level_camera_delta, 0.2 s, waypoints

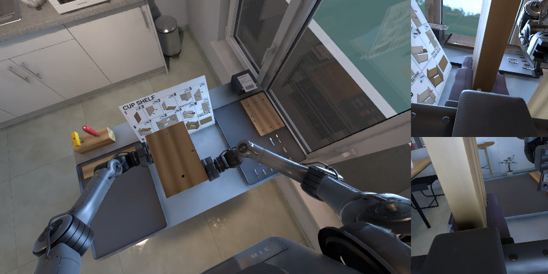R -68 770 81, -91 0 -41, -41 0 91, 20. L -182 767 224, 91 -2 40, 40 0 -91, 20. Base. Camera 964, 0 94 33, 100 0 0

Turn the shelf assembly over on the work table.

R499502501501500499480 L500501501500501500480 B500500500
